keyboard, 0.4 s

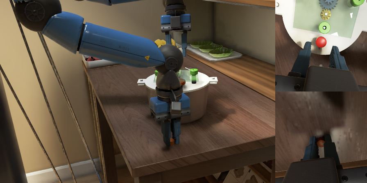R 58 433 747, 0 100 0, 96 0 27, 15. L 108 263 1001, -4 96 -29, -99 0 14, 38. Base. Camera 447, -3 36 93, 100 8 0

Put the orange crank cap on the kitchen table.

R> f1 w1 z17 L> a1 f17 s5
